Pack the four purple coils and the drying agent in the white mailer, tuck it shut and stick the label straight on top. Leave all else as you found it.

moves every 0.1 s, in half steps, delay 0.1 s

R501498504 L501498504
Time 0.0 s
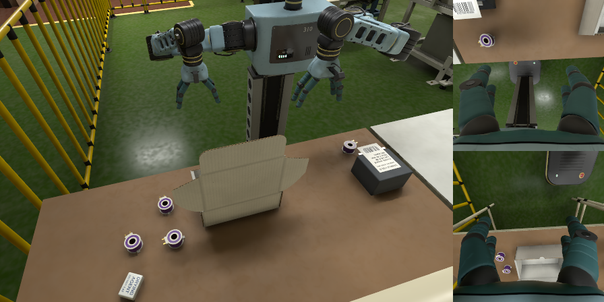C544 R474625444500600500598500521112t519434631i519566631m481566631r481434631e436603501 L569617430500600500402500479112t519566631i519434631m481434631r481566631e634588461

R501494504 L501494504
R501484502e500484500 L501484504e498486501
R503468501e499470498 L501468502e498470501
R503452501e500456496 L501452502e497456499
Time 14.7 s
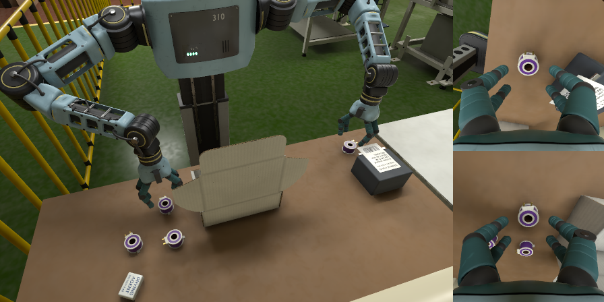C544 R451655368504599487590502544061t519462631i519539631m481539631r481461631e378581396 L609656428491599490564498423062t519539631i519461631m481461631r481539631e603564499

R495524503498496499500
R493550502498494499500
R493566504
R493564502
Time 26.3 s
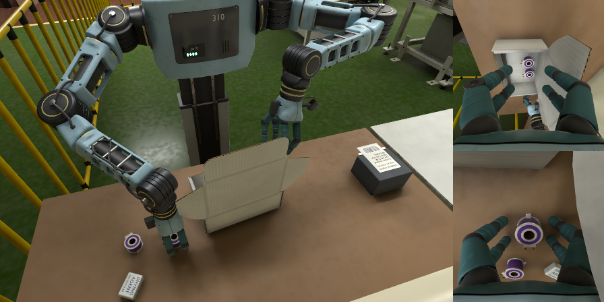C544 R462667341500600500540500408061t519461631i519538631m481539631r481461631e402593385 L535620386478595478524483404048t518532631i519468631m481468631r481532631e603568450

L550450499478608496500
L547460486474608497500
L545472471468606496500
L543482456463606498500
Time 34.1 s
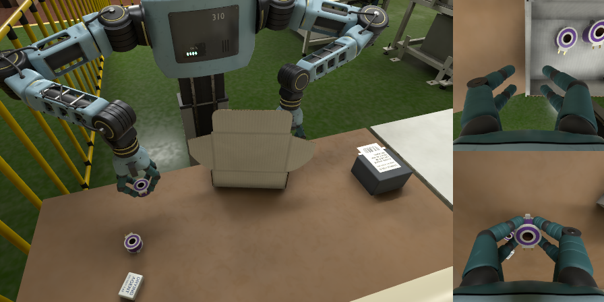C544 R441639365500600499592500539012t520486629i519514629m481520631r481478631e373575400 L546648413499599486400500506041t518529631i519472631m481471631r481529631e606577464

L500540494504500499500
L501554490506500500500
L503554490506502500500
L502538494506502500500
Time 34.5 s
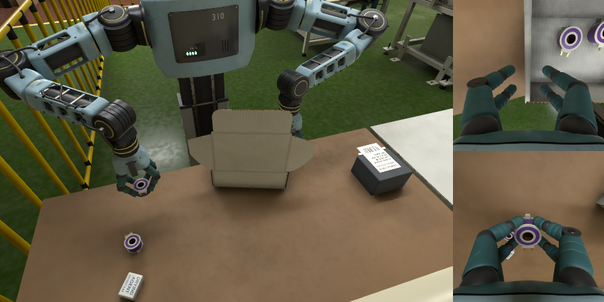C544 R441639365500600499592500539012t520486629i519514629m481520631r481478631e373575400 L546654411499599489400500506041t518529631i519472631m481471631r481529631e605580460

hold
L501506502
hold
hold
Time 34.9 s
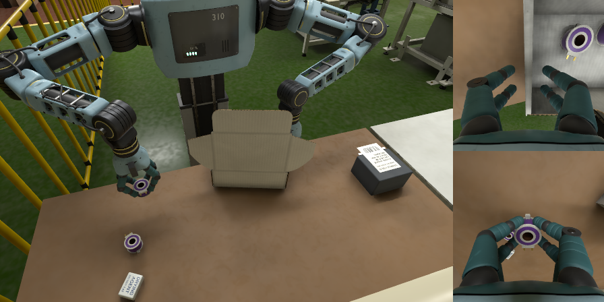C544 R441639365500600499592500539012t520486629i519514629m481520631r481478631e373575400 L546658411499600492400500507041t518529631i519472631m481471631r481529631e604581459

hold
Lt500488500i500512500m500512500r500488500
L499498504
Lt500487500i500513500m500512500r500488500
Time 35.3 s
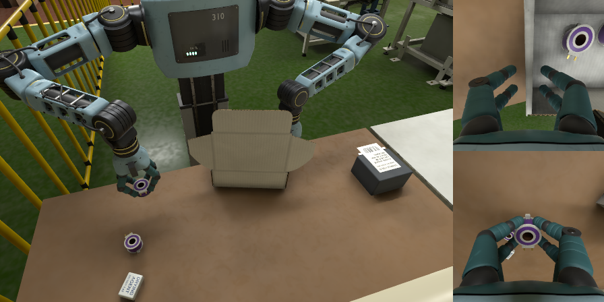C544 R441639365500600499592500539012t520486629i519514629m481520631r481478631e373575400 L546658411499600492400500507025t518520631i519479631m481479631r481521631e604581459

Rt499508497i499486494 Lt500496499i500504499m500504499r500496499
Lt500490497i500514495m500515495r500485495
L498500499498498499500t500495500i500505500m500505500r500495500
L494500492498494499500t500497501
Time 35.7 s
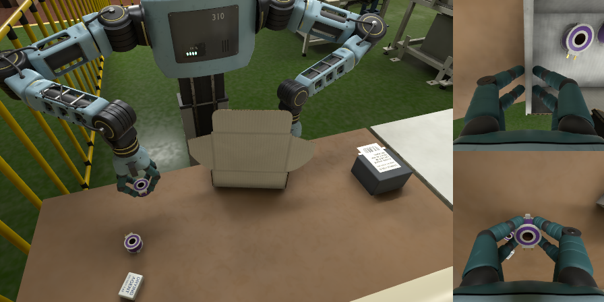C544 R441639365500600499592500539012t520486629i519514629m481520631r481478631e373575400 L546658411499600491400500507007t518511630i519489630m481489630r481512630e605581459

L486498484500490500500t500495497i500510496m500509496r500491496
L476500473500486500500t500483490i500528483m500528483r500473484
L469498467500482500500t500478486i500534476m500535475r500468477
L465498462500478500500i500530479m500532478r500470480
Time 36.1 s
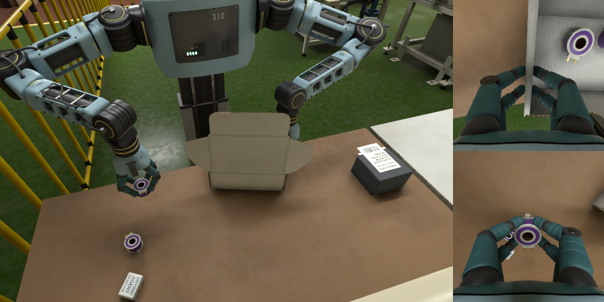C544 R441639365500600499592500539012t520486629i519514629m481520631r481478631e373575400 L543658407500600491400500500003t518510629i519491629m481490630r481509629e602583454

L463498459498478499500t501477486i500533476m500535475r500468477
L461498459498476501500t501476485i500535473m500537472r500466475
L461500459498476501500i500535472m500537471r500466474
L463498461498476501500
